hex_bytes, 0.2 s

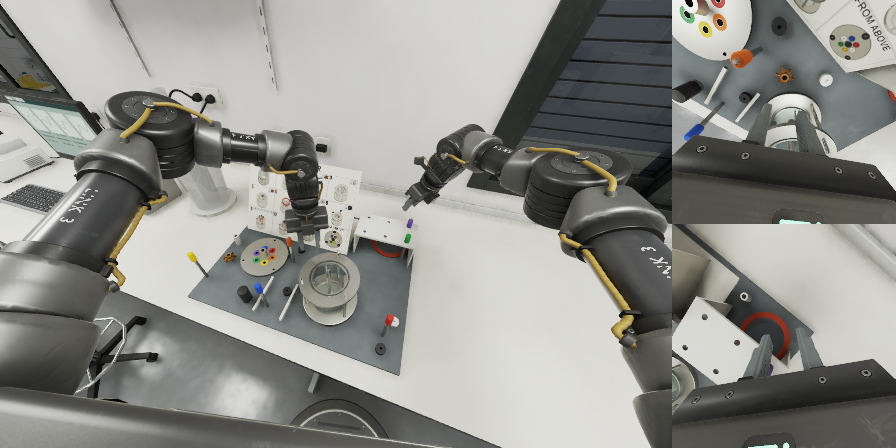R 260 517 594, -19 94 29, 84 0 54, 34. L -77 521 421, 1 99 -10, 99 0 17, 34. Base. Camera 681, 0 72 70, 100 0 0

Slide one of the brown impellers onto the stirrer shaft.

800800800800800800B028537DE99E7C57D764CB0F800800800
